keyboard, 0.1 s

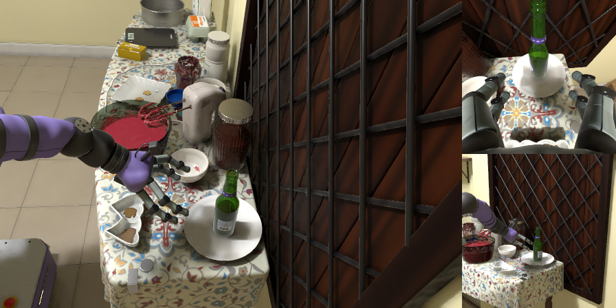R -49 625 505, 79 62 4, 6 -1 -100, 108, tips 19 -62 147, 18 62 147, -18 62 147, -18 -61 147. Camera 769, 8 69 72, 99 -11 0

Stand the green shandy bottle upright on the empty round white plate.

> s1 z2
